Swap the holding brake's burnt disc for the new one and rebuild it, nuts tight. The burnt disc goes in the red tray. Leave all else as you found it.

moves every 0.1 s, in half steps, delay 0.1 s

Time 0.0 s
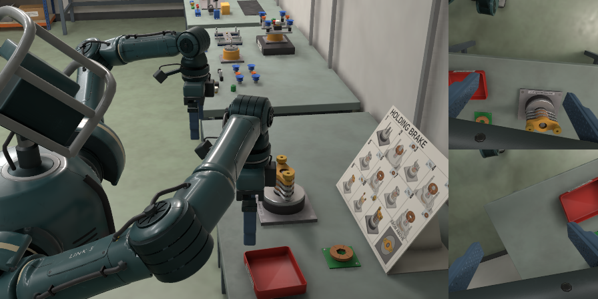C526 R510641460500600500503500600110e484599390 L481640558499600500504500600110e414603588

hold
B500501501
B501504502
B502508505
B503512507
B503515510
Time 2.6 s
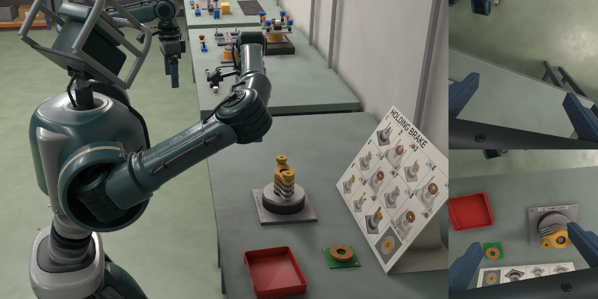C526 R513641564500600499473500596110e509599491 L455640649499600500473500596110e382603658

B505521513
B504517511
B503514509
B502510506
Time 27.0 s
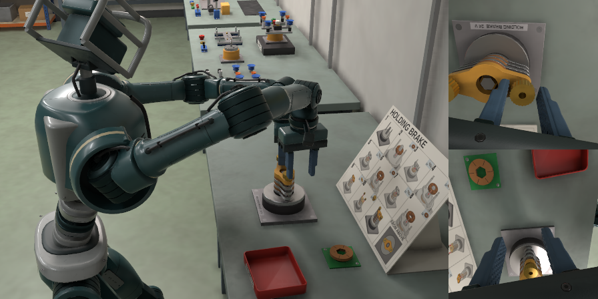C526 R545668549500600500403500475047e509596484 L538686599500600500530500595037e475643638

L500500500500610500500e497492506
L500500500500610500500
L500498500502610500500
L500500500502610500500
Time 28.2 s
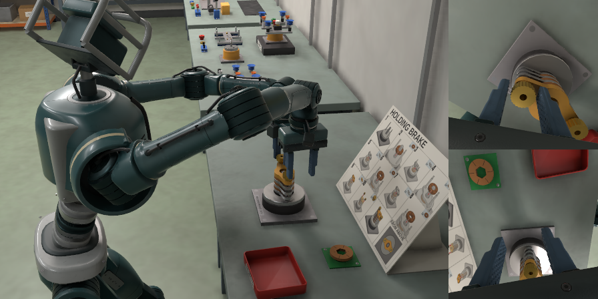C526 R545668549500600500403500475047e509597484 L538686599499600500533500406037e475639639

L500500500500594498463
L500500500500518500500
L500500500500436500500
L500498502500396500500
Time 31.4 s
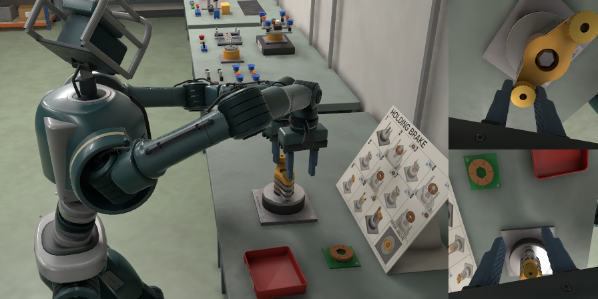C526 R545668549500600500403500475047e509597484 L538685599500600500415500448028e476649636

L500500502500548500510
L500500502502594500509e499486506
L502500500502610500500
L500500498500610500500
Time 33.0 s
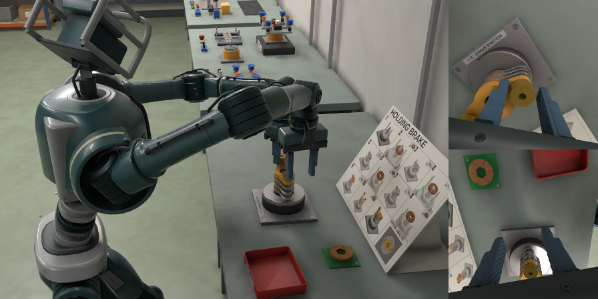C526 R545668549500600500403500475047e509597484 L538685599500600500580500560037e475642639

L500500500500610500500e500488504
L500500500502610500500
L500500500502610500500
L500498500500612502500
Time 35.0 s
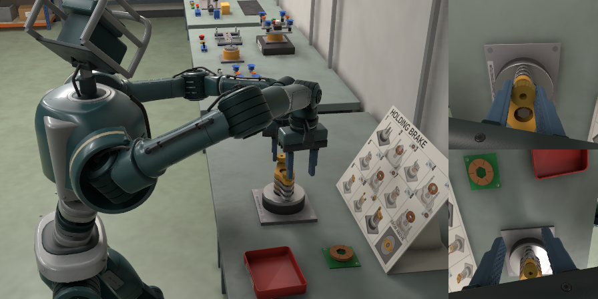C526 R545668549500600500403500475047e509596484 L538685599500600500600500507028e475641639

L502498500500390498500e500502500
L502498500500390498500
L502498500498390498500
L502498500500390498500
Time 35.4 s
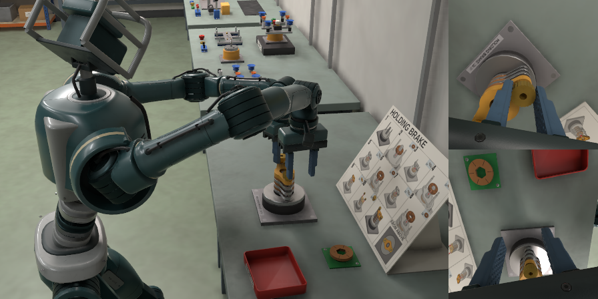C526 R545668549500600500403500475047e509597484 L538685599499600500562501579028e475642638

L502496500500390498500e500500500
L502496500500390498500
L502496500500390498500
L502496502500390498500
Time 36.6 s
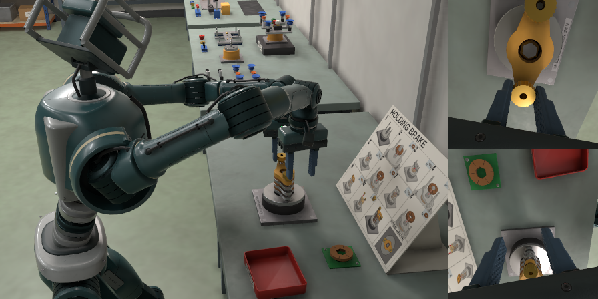C526 R545668549500600500403500475047e509597484 L538684599500600500403500475028e476647637

L502500500500434500500
hold
hold
hold
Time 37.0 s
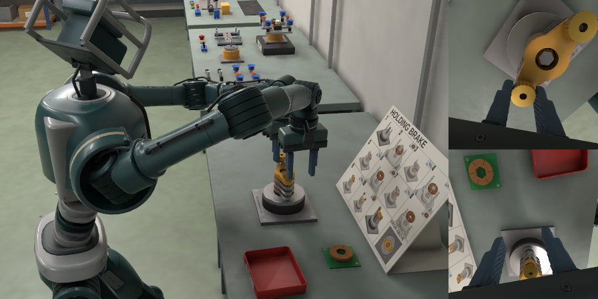C526 R545668549500600500403500475047e509597484 L538684599500600500415499448028e476648636

L500480502
R500502504 L495462508500504500500
R496506520 L485466529500518500500e490478527
R494510542 L475482554500534500500e471470558
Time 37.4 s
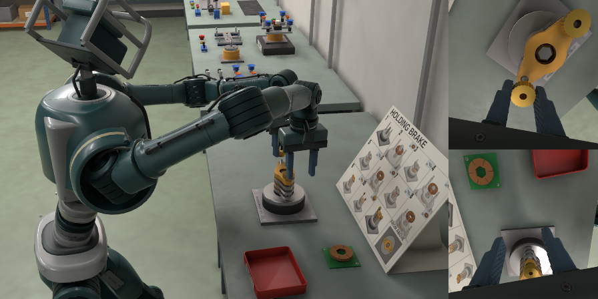C526 R544668550500600500403500475047e509597485 L537679602500600500412500453028e475645639

R492516568500502500500 L463492581500550500500e455462580
R489522585500504500500 L454498596500560500500e442478585
R489524585 L451514602500562502500
R489520575500502498500 L456532595500558502500
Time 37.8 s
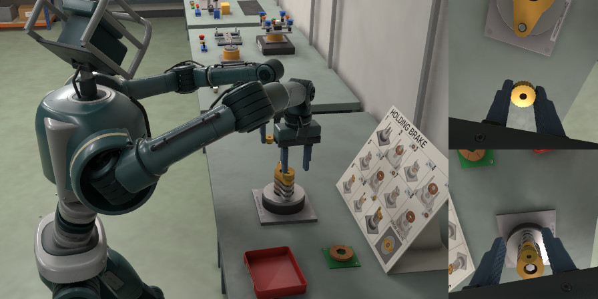C526 R542673567500600500403500476047e511600500 L528679621500600500400500493028e463641656

R493516558 L466564571500546502500
R495510538500502500500 L478590544500530500500
R498506518 L490606521502514500500
L497608508502504500500e486542501
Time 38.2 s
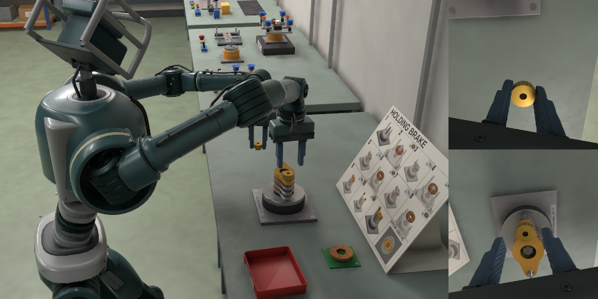C526 R540675576500600500403500478047e511602509 L522697632500600500402500518028e454649663

L500592500e495538494
L500568500e495534494
L500546500
L500530500
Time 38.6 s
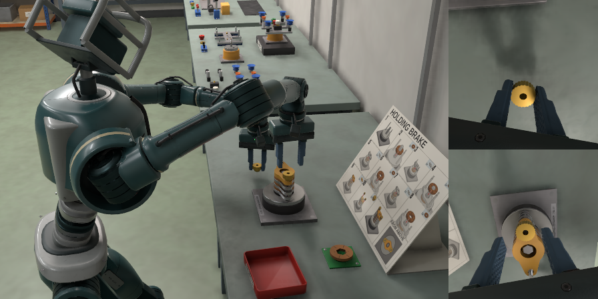C526 R540675576500600500403500478047e511602509 L522713633500600500402500518028e453657662

L500520500
L500518500
hold
hold
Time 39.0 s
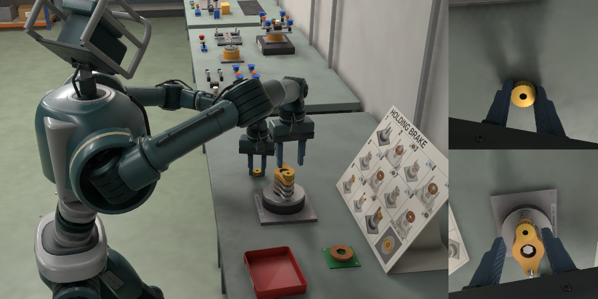C526 R540675576500600500403500478047e511602509 L522716633500600500402500518028e453658661

hold
hold
L500508500500500500519
hold
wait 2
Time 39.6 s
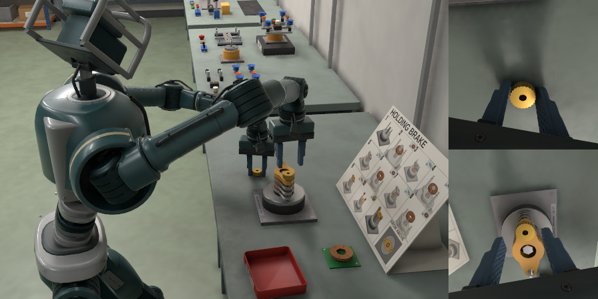C526 R541675576500600500403500478047e511602509 L522717633500600500402500518042e453658661

R500502500500502500500 L500496500
R498514504500512500500 L500480500
R495528506500520500500 L500458500
R495534506500520500500 L500432500
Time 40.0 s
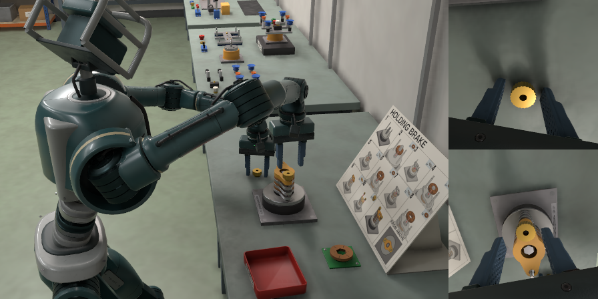C526 R540677577500600500401500483047e511603510 L522714632500600500402500518047e453657662

R498534504500516500500 L500414500
R500534502 L500404498
R500528500 L500404498e508454505
R500516500 L500410500
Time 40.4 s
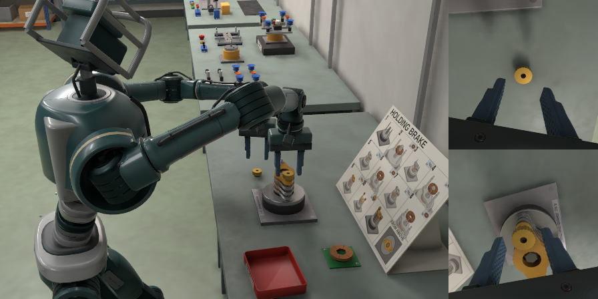C526 R540685577500600500400500493047e512606511 L522695632500600500402500518047e454648663

L500422500
L500444498
L500462500
R500500500 L500482502
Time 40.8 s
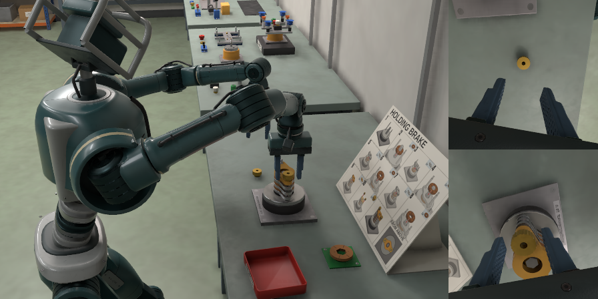C526 R540686577500600500400500492047e512606511 L522680632500600500402500518047e456642663

L500496500
hold
R500500500500500500460 L500500500
R500500500500500500460
R500500500500500500460
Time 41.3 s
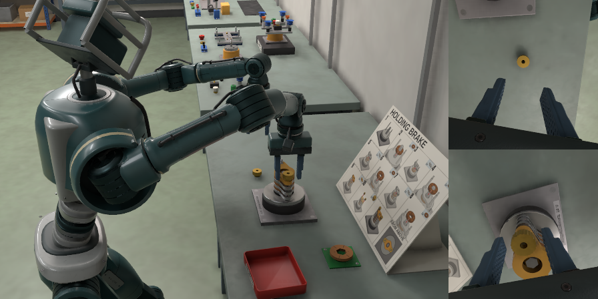C526 R540686577500600500400500492042e512606511 L522679632500600500402500518047e456642663

R500500500500500500462
hold
hold
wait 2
R500500500500454500500
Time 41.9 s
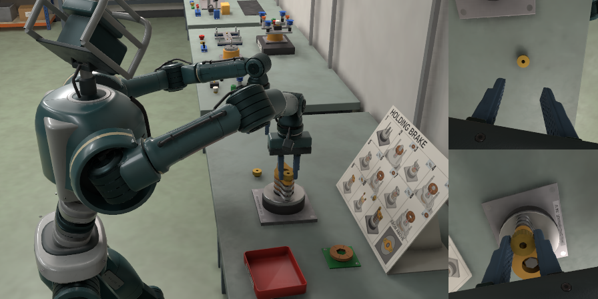C526 R540686577500600500400500492028e512606511 L522679632500600500402500518047e456642663

R500500500500408500500
R500500500500388500500
R502500500500388498500
R502500500500390498500
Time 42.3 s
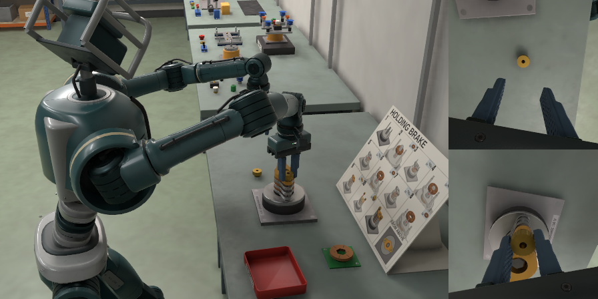C526 R539686577500600500425500433028e514610509 L522679632500600500402500518047e456642663

R502500500500390500500
R502500500500388500500
R502500500500390498500e505510494
R502500500500390498500
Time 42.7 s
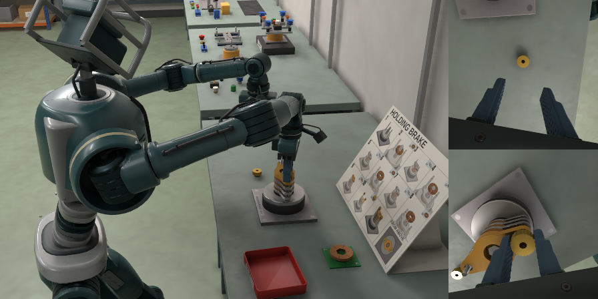C526 R539686577499600500499500400028e516614507 L522679632500600500402500518047e456642663

R502502500500390500500
R502502500500390500500
R502502502500390498500
R502502502500390500500
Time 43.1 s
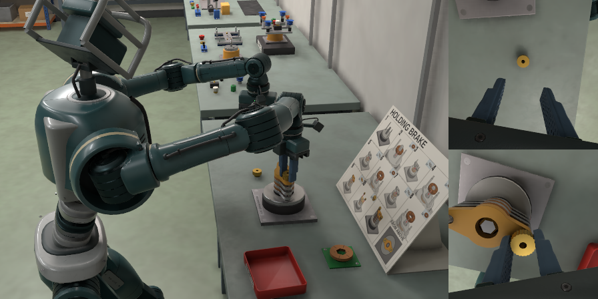C526 R540686577500600500573500432028e517617506 L522679632500600500402500518047e456642663

R502502502500390500500
R502502502500388498500e502506498
R500502502500388500500
R500502502500388500500
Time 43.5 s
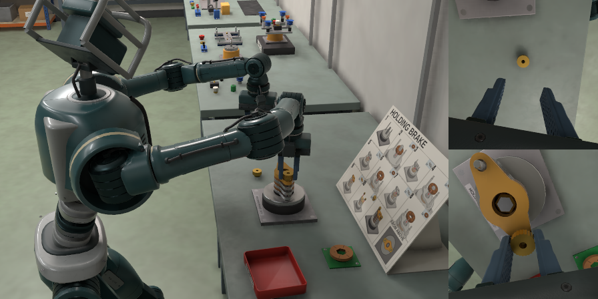C526 R540685577500600500600500508028e518619505 L522679632500600500402500518047e456642663

R500502502500388500500
R500502502500390500500
R500502502500390500500
R498502502500390500500
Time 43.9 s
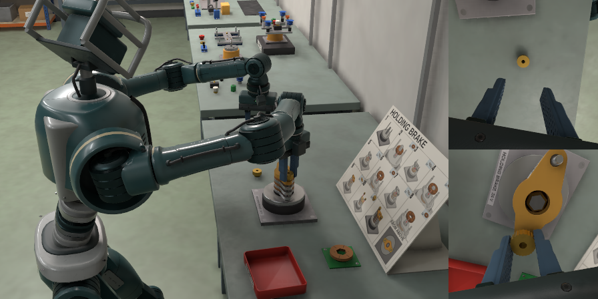C526 R540685577500600500561500579028e518622505 L522679632500600500402500518047e456642663

R498502502500388500500e500504500
R498502502500388500500
R498502502500390500500
R498502500500390500500
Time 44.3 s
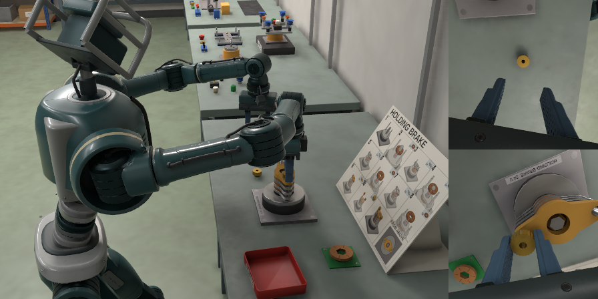C526 R540685577500600500483500599028e519624505 L522679633500600500402500518047e456642663

R498502500500396500500
R498502500500434500500
hold
hold
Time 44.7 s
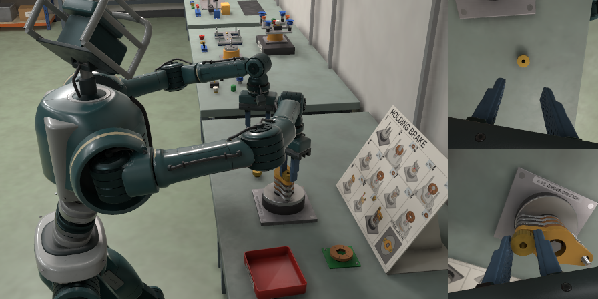C526 R540685577500600500430500572028e519625505 L522679633500600500402500518047e456642663

hold
R498502500500546500510
R498502500500592500509
R500500500500610498500e498488500
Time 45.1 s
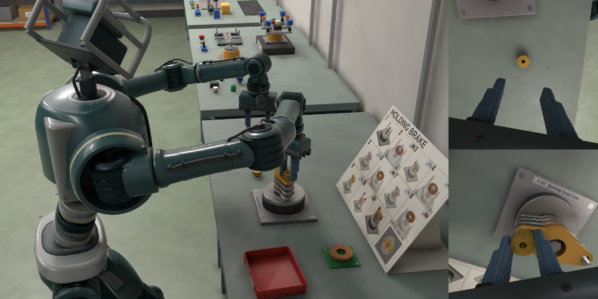C526 R540686577500600500448500586036e519625505 L522679632500600500402500518047e456642663

R500500500500612500500
R500500500502612500500
R500500500502612500500e498486500
R500498500500610500500
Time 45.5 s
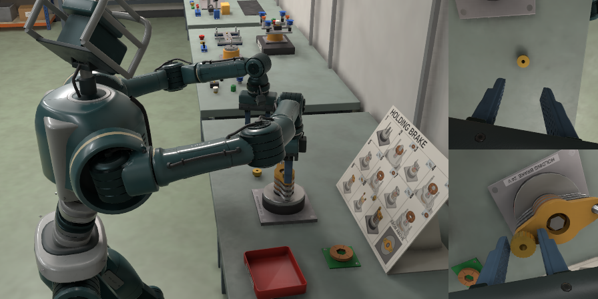C526 R540686577500600500529500596037e518622505 L522679632500600500402500518047e456642663

R500498500500610500500
R500500500500608500500
R500500500500610500500
R500500500500610500500
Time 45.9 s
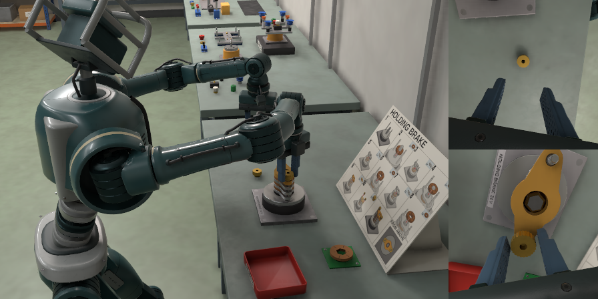C526 R540686577500600500590501543037e518620505 L522679632500600500402500518047e456642663

R500500500502610500500e496482502
R500500500502610500500
R500498500500610500500
R500500500500610500500 L500500500
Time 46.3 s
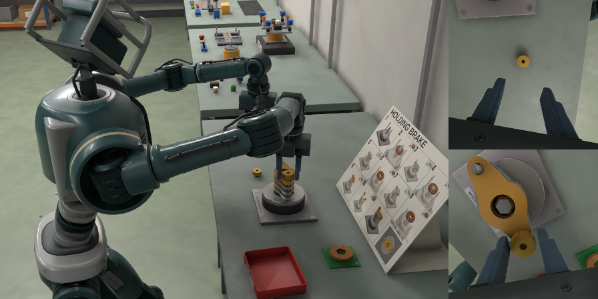C526 R540686577500600500593501462037e517617506 L522679632500600500402500518047e456642663

R500500500500610500500
R500500500500610500500
R500500500500610500500
R500500500500610500500
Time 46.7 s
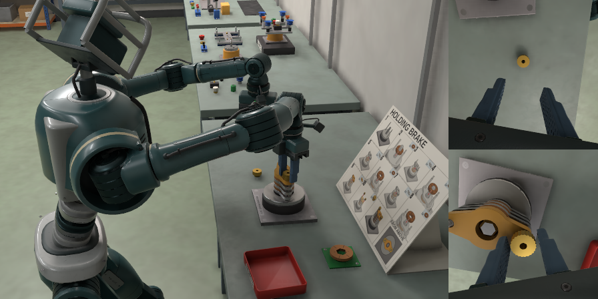C526 R540686577500600500535500406037e516615507 L522679632500600500402500518047e456642663

R500500500500612500500e493482507
R500500500500610500500
R500498500500610500500
R500500500500612500500
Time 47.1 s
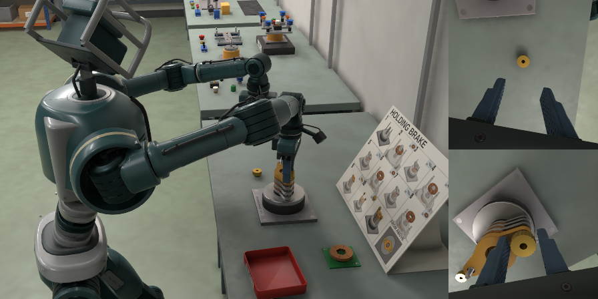C526 R540686577500600500454500411037e515611508 L522679632500600500402500518047e456642663

R502500500502612500500e491478513
R502498500502610500500
R500498500500594500463
R498500500500518500500
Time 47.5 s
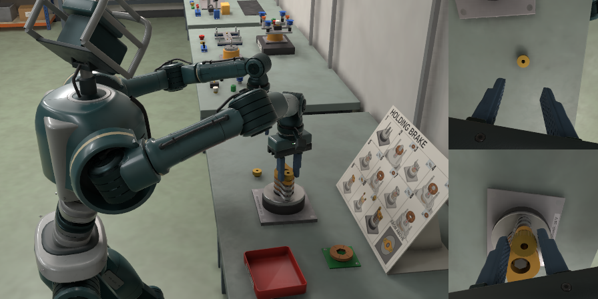C526 R540685577500600500404500473037e513606511 L522679632500600500402500518047e456642663

R500500500500436500500
R500500500500396500500
R500500500500390500500
R502502500500388500500
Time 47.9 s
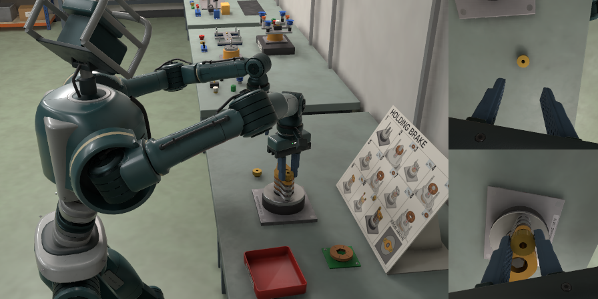C526 R540685577500600500425500434029e514610508 L522679632500600500402500518047e456642663

R502502500498390500500
R502502500498390500500
R502502500500390500500
R502502500500388500500
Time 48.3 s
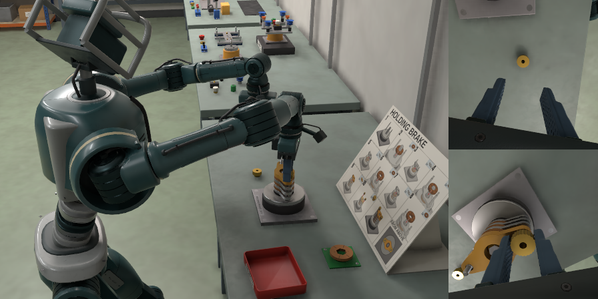C526 R540685577500600500498500400029e516614507 L522679632500600500402500518047e456642663

R502502500500388500500e502508496
R502502500500390500500
R502502502500390498500
R502502502500390498500
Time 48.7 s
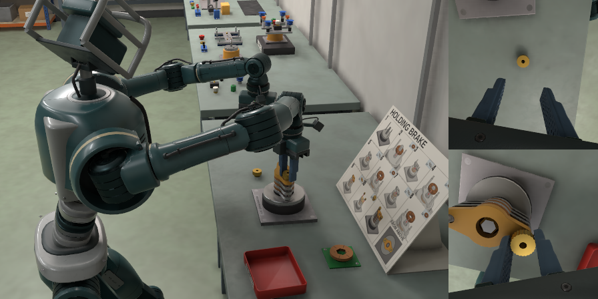C526 R540685577499600500573500432029e517617506 L522679632500600500402500518047e456642663

R500502502500390500500
R500502502500390500500
R500502502500390498500
R500502502500388498500
